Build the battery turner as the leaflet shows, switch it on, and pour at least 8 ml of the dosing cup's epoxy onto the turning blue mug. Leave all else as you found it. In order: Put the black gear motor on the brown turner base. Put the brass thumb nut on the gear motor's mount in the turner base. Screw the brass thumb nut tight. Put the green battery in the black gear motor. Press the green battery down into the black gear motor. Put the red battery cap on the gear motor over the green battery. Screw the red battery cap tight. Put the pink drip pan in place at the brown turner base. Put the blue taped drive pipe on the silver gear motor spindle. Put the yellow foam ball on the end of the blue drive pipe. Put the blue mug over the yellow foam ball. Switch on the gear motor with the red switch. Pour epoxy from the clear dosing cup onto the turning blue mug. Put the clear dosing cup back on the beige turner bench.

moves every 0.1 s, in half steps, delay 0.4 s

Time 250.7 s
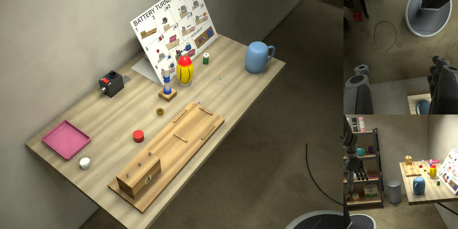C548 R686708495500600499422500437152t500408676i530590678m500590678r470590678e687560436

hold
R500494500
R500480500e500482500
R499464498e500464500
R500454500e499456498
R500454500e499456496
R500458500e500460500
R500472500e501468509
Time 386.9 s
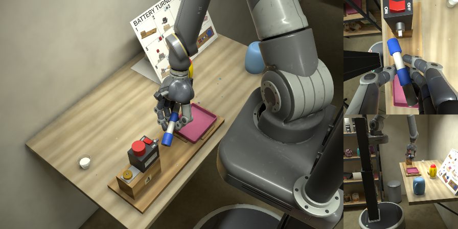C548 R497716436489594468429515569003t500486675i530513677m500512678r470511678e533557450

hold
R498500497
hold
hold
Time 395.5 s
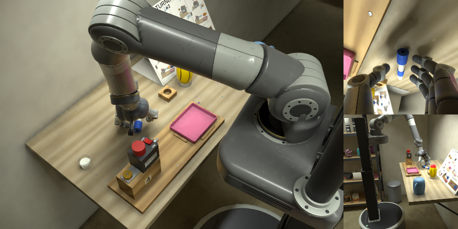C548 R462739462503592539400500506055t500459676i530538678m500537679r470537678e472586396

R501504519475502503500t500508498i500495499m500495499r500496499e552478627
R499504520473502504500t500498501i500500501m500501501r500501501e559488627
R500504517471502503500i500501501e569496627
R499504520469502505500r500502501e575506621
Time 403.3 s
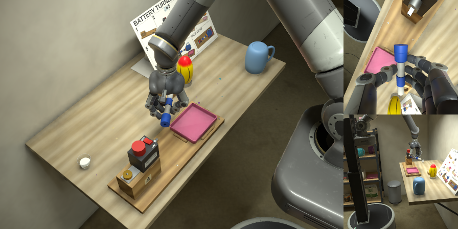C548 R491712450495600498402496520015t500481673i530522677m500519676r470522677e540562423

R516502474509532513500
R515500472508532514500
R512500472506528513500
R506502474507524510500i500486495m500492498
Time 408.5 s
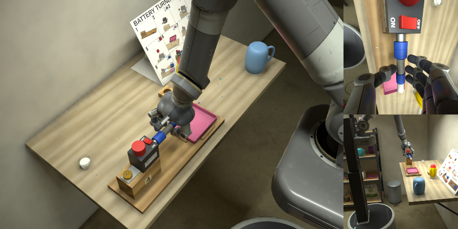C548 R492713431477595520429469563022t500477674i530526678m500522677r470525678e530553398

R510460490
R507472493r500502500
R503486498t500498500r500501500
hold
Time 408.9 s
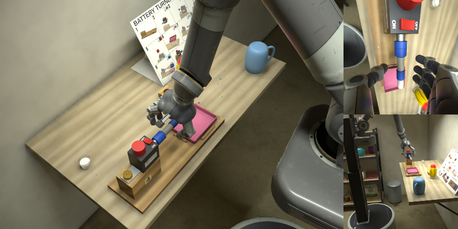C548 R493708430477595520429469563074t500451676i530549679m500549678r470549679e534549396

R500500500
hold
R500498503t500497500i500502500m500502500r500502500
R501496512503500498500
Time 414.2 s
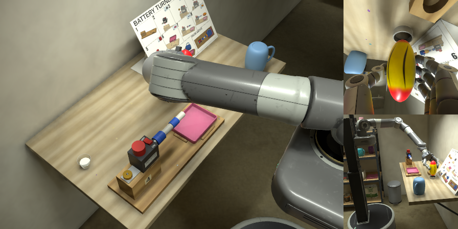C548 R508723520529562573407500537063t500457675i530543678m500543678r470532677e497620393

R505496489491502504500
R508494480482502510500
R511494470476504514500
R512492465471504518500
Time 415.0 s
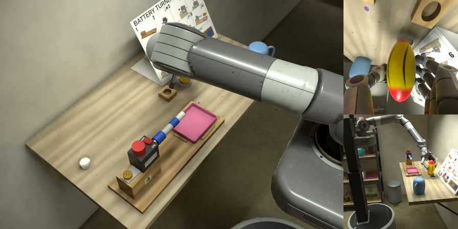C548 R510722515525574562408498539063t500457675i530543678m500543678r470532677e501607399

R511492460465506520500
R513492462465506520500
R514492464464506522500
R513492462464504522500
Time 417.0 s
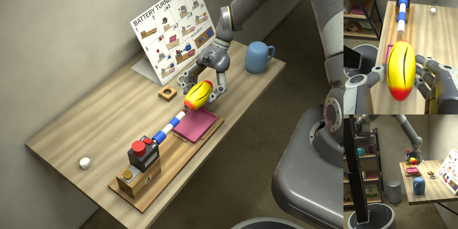C548 R521716470462580453421498561063t500457675i530543678m500543678r470532677e582582454

hold
hold
hold
R500500497
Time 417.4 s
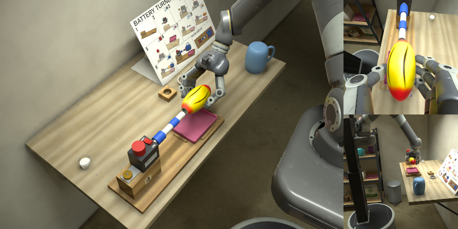C548 R519716465459576450421498561063t500457675i530543678m500543678r470532677e584584455

R502500496
R500500493
R496500491500502500500
R491500487
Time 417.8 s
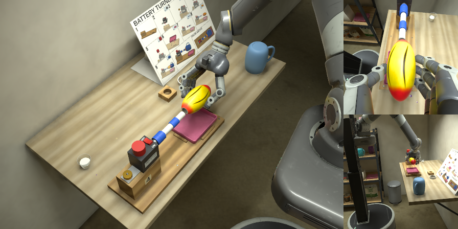C548 R519716465459576450421498561063t500457675i530543678m500543678r470532677e584584455

R490500485
R490500485
R490500490
hold
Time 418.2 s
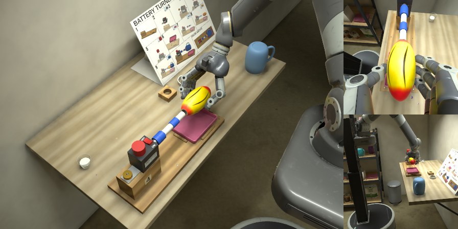C548 R518716464459576450422498562063t500457675i530543678m500543678r470532677e584584455

hold
hold
R497500495
R492500489
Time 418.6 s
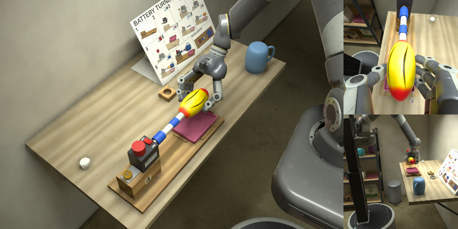C548 R516716461459576450422498562063t500457675i530543678m500543678r470532677e583583455

R486498483
R483498480
R485500481
R489500484
R492500489
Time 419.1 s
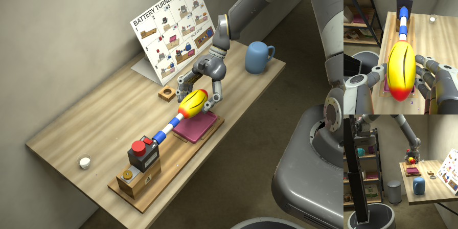C548 R515716460459576450422498562063t500457675i530543678m500543678r470532677e583583454

R494498492
R494500492
hold
hold
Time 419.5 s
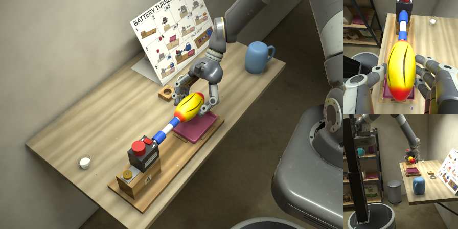C548 R512716456459576450422498562063t500457675i530543678m500543678r470532677e581582454

R492500489
R490502485
hold
hold
R493502490
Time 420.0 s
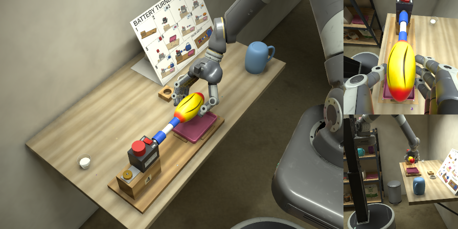C548 R512716456459577450422498562063t500457675i530543678m500543678r470532677e581582454

R498502497
R501502502
R505502504500500500500
R505502504
hold
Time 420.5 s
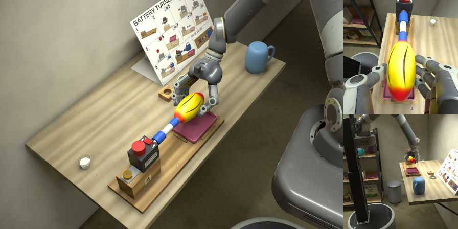C548 R512716456459577450422498562063t500457675i530543678m500543678r470532677e581581454

hold
R503502500t500510499i500492499m500492499r500499500
R500502497t500499500i500499500m500499500r500499500
Rt500498500i500501500m500501500r500502500
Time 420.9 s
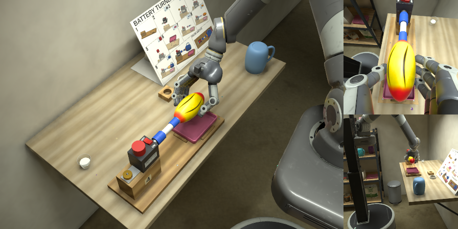C548 R512716456459576450421498562063t500457675i530543678m500543678r470532677e581582454

R499502496t500497500i500503500m500503500r500503500
Rt500497500i500504500m500504500r500504500
R500500500t500492500i500508500m500508500r500513501
R503492505t500485500i500515500m500515500r500523501
R508482511t500478500i500521500m500521500r500529501
R515470519t500480500i500518500m500518500r500524500
R520460525i500510500m500510500
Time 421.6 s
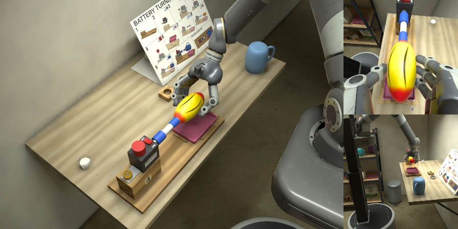C548 R512716456459576450422498562069t500454676i530546678m500547678r470535677e581582454

R524456527
R523458526i500501499r500503500
R517470520
R510480515
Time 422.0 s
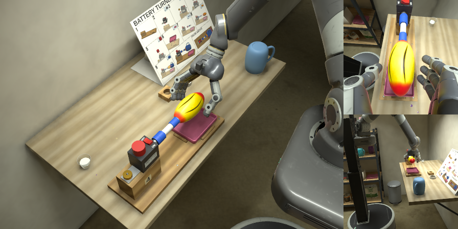C548 R514712458459577450422498562107t500436676i530566679m500566678r470563679e582579453

R506492508
hold
R500500500
hold
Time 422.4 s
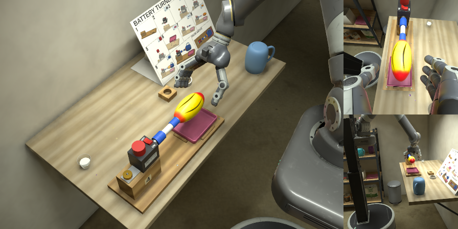C548 R518704463459577451422498562116t500430676i530569678m500569678r470569678e585574450

R500500500i500499500m500499500r500499500
R505502507502500496500
R509504516506502491500
R516506526511506485500
R522506536517508479500
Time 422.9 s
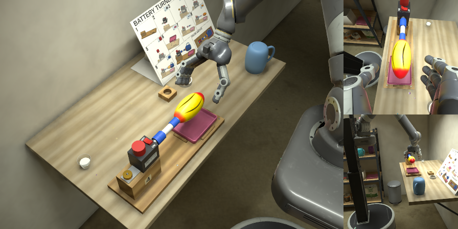C548 R519703464459576450421498562117t500429676i530570678m500569678r470569678e585574450

R529506545521508473500
R533506550521508471500
R534506552523508470500
R531508551523508470500
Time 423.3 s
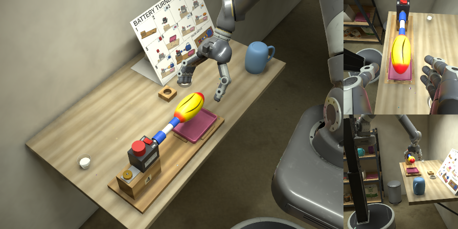C548 R521704468463581454423501564116t500429676i530569678m500569678r470569678e583572449

R530510550523510470500
R531512551523510470500
R531510551523508470500
R529510553523508470500
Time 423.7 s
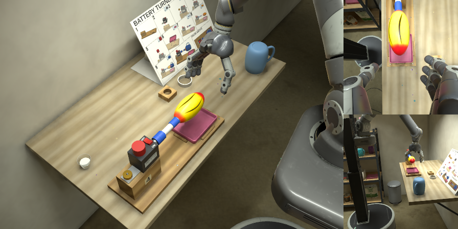C548 R529705479479593470428506569116t500429676i530569678m500569678r470569678e574567444

R529512553524508468500
R531512551524508468500
R532510553523508470500
R532510553523508470500
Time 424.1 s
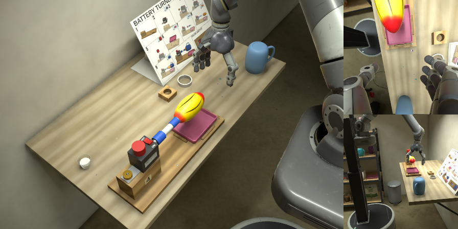C548 R536708490499599486435510575116t500429676i530569678m500569678r470569678e562566440

R532512553524508468500
R529514553524508468500
R528514551523508470500
R529514553523508470500
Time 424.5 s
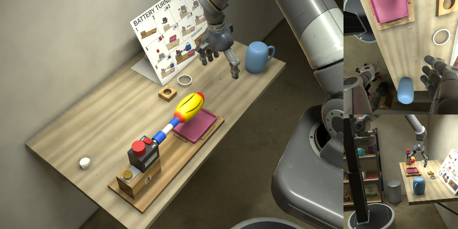C548 R543710502520598501443511581116t500429676i530569678m500569678r470569678e548571437

R529516553523508470500
R528516551524508468500
R531516551523508470500
R532516549521508471500
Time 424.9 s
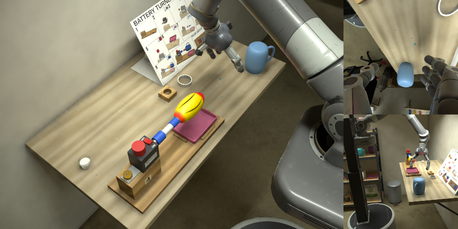C548 R550713514542590514451509587116t500429676i530569678m500569678r470569678e534583435

R531518541519506475500
R527518532515504482500
R521514520508502490500
R514508510504500495500
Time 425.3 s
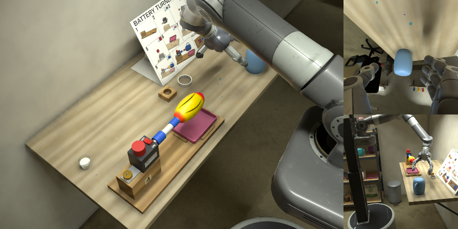C548 R557716526562575524459504591116t500429676i530569678m500569678r470569678e525602434

R506504505
hold
hold
hold
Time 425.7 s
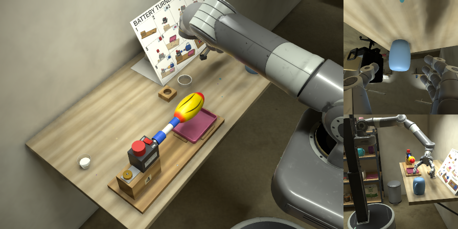C548 R563719533572563528464501593116t500429676i530569678m500569678r470569678e523617436

R507506500
R518512502
R531522505
R540528509
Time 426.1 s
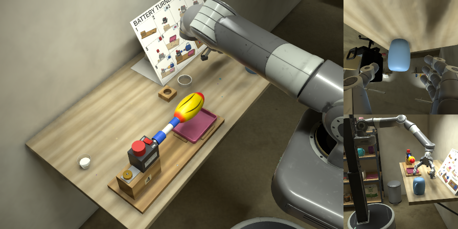C548 R564719534573562529463500593116t500429676i530569678m500569678r470569678e523618436

R545530512
R544530513
R540532516
R538534515
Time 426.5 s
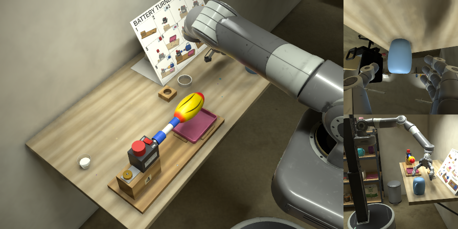C548 R569723534573562529463500593116t500429676i530569678m500569678r470569678e525619437

R532528514
R527522511t500504500i500495500m500497500r500496500
R517514507t500512500i500487500m500489500r500488500
R512508504i500487500m500489500
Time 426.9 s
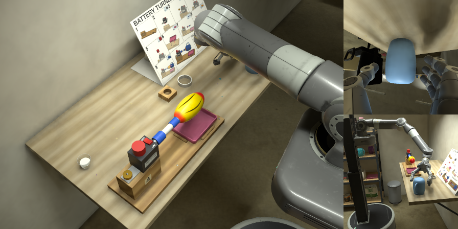C548 R578730538573562528463500593116t500429676i530569678m500569678r470569678e529625441

R505502504t500509500i500487500m500489500r500488500
R501500502t500506500i500487500m500489500r500488500
Rt500504500i500489500m500488500r500488500
Rt500492500i500499500m500501500r500495500
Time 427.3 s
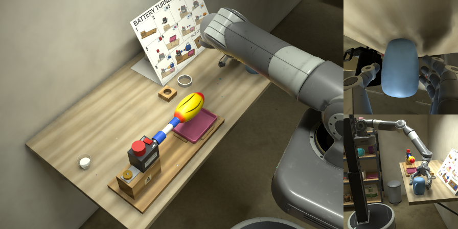C548 R583734540573562528463500593105t500435676i530561678m500563678r470562678e533629444

Ri500501500m500502500r500495500
Rt500509500i500495500m500496500
Rt500523499i500489499m500489499r500491499
R500498500t500533497i500484498m500484498r500487498
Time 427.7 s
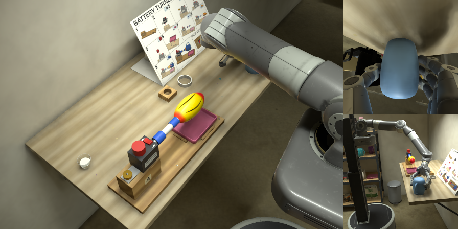C548 R584735540573562529463500593091t500439676i530550678m500553678r470548678e534630444

R499484498t500528497r500487498
R499470498t500529497i500482498m500483498r500485498
R497462500
R499464498
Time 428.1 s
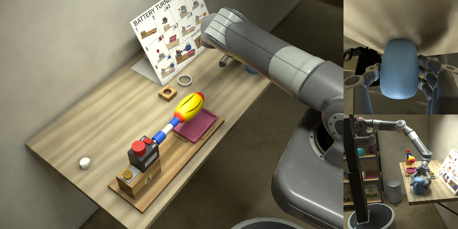C548 R584735540573562529463500593089t500440676i530550678m500553678r470546678e534630444

R499476498
R500490500
hold
hold
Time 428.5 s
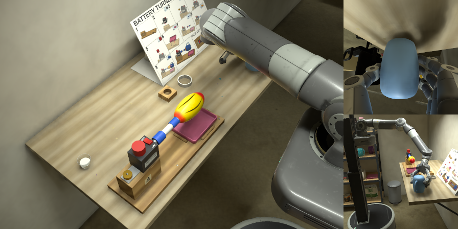C548 R583729540572563529463500593088t500441676i530549678m500552678r470545678e532625444

R495496493497498502500
R488494486493496507500
R480490475487496516500
R472488463484494523500
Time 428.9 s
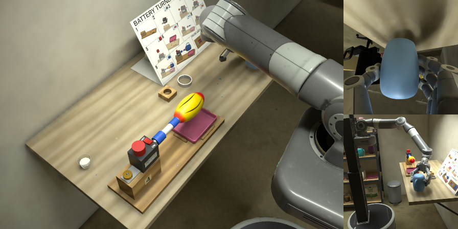C548 R583727540573562529463500593088t500441676i530549678m500552678r470545678e532623443

R467484460481492525500
R463484458478492528500
R463484458477492530500
R463486458477492530500
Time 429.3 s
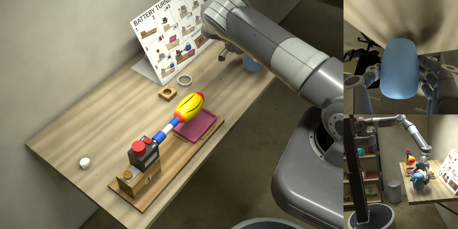C548 R580726536566570526460503592088t500441676i530549678m500552678r470545678e532616443

R463484458477492530500
R460484457477492530500
R460486457477492530500
R463488458477492530500
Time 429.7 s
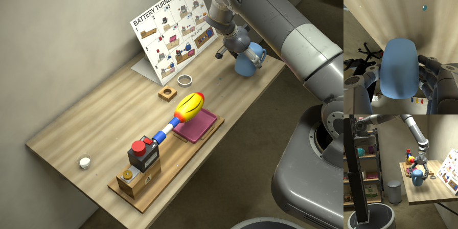C548 R572724527548586518453508588088t500441676i530549678m500552678r470545678e539597444

R466488458477492530500
R466488458476490532500
R466488458476490532500
R466488458477492530500
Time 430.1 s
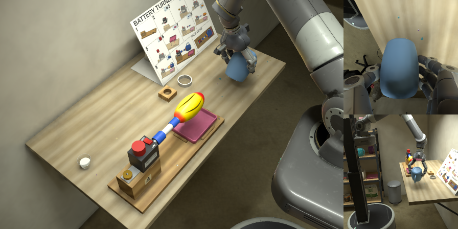C548 R563721517526596506444510582088t500441676i530549678m500552678r470545678e552584447

R463488458477492530500
R461488459477492530500
R463490460476492532500
R463492460476492532500
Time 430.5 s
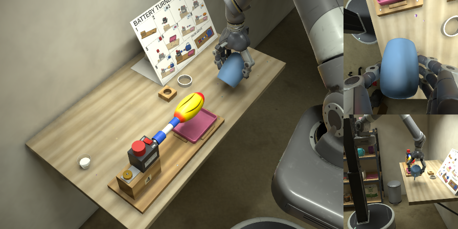C548 R555719507504599490436510576088t500441676i530549678m500552678r470545678e567579450

R461492459477492530500
R460490460477492530500
R463490460477492530500
R465490461479492527500
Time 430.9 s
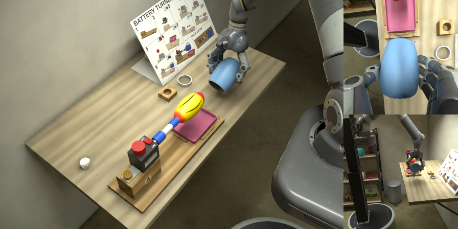C548 R546717498484595474429507570088t500441676i530549678m500552678r470545678e579580453

R468492461485494520500
R469494463489498512500
R473498465493500507500
R477498470
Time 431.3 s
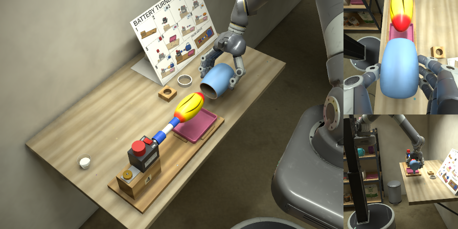C548 R538716489466584457423502564088t500441676i530549678m500552678r470545678e588586456

R483498480
R488496486
hold
R499498498
